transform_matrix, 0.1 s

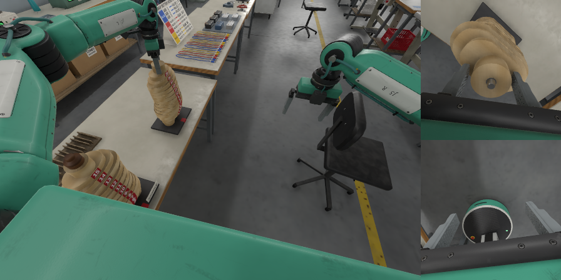R 611 -209 1054, 0 0 -100, -9 -100 0, 110. L 760 395 1074, 0 1 -100, 90 43 0, 69. Base. Camera 129 17 1457, 59 13 -80, 22 -98 0
right matrix: 0.996 -0.085 -0.003 0.611 -0.085 -0.996 0.005 -0.209 -0.003 -0.004 -1.000 1.054; gripper: 0.110
left matrix: -0.426 0.905 -0.001 0.760 0.905 0.426 0.005 0.395 0.005 0.002 -1.000 1.074; gripper: 0.069
base: 0.000 0.000 0.000

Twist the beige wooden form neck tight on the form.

right matrix: 0.996 -0.085 -0.003 0.611 -0.085 -0.996 0.005 -0.209 -0.003 -0.005 -1.000 1.054
left matrix: -0.421 0.907 -0.001 0.760 0.907 0.421 0.005 0.395 0.005 0.001 -1.000 1.074; gripper: 0.066
